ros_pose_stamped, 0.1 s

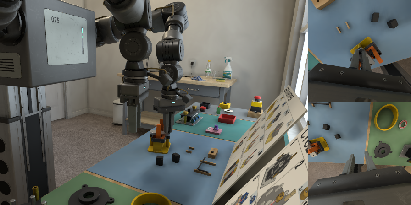R 439 -138 161, 0 0 -100, 11 -99 0, 30. L 479 96 78, 0 0 -100, -73 -69 0, 7. Base. Camera 654 -676 361, -28 93 -23, 95 30 4
right_pose: {position: {x: 0.4389, y: -0.1383, z: 0.1606}, orientation: {x: 0.998, y: 0.056, z: 0.000, w: 0.000}}
right_gripper: {position: 0.0301}
left_pose: {position: {x: 0.4790, y: 0.0960, z: 0.0784}, orientation: {x: -0.919, y: 0.395, z: 0.000, w: 0.001}}
left_gripper: {position: 0.0072}
base: {forward: 0.0000, left: 0.0000, turn_left: 0.000}

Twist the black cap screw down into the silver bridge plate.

right_pose: {position: {x: 0.4398, y: -0.1385, z: 0.1600}, orientation: {x: 0.998, y: 0.056, z: 0.000, w: 0.001}}
left_pose: {position: {x: 0.4798, y: 0.0953, z: 0.0738}, orientation: {x: -0.912, y: 0.409, z: -0.001, w: 0.000}}
left_gripper: {position: 0.0004}
base: {forward: 0.0001, left: 0.0000, turn_left: 0.000}
